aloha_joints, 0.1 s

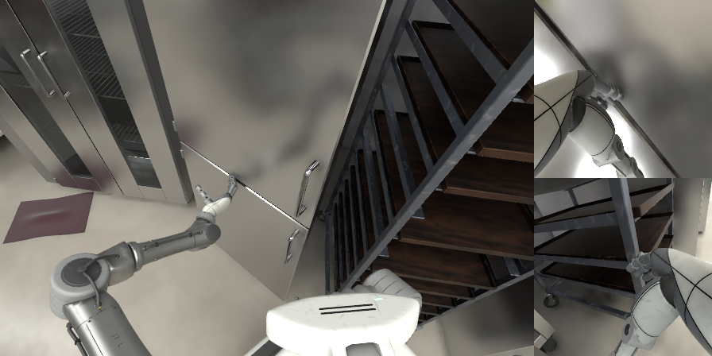R joints -24 8 -25 92 121 89 -5, 248 -338 421, 59 -47 -66, -58 -81 5, 104, tips 7 -23 126, 25 126 126, 7 126 127, -11 127 122. L joints 92 32 -100 104 147 44 -139, 706 -137 937, 96 -28 1, 28 96 -1, 104, tips 9 10 133, 25 -112 135, 8 -114 135, -11 -113 131. Torso joints 616. Camera 105 122 1744, 49 -42 -77, -60 -80 5
[1.607, 0.553, -1.749, 1.822, 2.570, 0.776, -2.422, 1.00, 0.009, 0.010, 0.133, 0.025, -0.112, 0.135, 0.008, -0.114, 0.135, -0.011, -0.113, 0.131, -0.412, 0.147, -0.437, 1.608, 2.108, 1.548, -0.092, 1.00, 0.007, -0.023, 0.126, 0.025, 0.126, 0.126, 0.007, 0.126, 0.127, -0.011, 0.127, 0.122, 0.616]

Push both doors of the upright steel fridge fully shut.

[1.630, 0.444, -1.736, 1.698, 2.610, 0.751, -2.417, 1.00, 0.009, 0.010, 0.133, 0.025, -0.112, 0.135, 0.008, -0.117, 0.135, -0.011, -0.113, 0.131, -0.412, 0.147, -0.437, 1.608, 2.108, 1.548, -0.091, 1.00, 0.007, -0.024, 0.126, 0.025, 0.127, 0.126, 0.007, 0.126, 0.127, -0.011, 0.128, 0.123, 0.616]
